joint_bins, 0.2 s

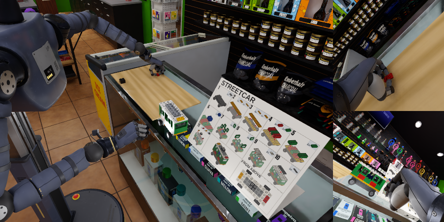R joints -4 33 -46 114 -93 -28 111, 455 -51 74, 78 37 -50, 46 22 86, 0, tips 21 44 80, 18 47 124, 6 43 74, -10 40 66, -22 39 60. L joints 60 82 -95 79 63 -21 41, 489 605 3, 2 1 -100, -94 -33 -2, 5, tips 17 -32 106, 18 -60 107, 6 -43 74, -10 -40 66, -22 -39 59. Torso joints 863. Base. Camera 511 -748 674, 2 82 -58, 100 -3 0

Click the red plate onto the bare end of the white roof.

128 128 128 128 128 128 128 0 128 128 128 128 128 128 128 128 128 128 128 128 128 128 128 129 129 129 129 128 127 127 7 128 127 128 128 129 129 128 128 127 128 128 127 128 128 127 128 128 128 128
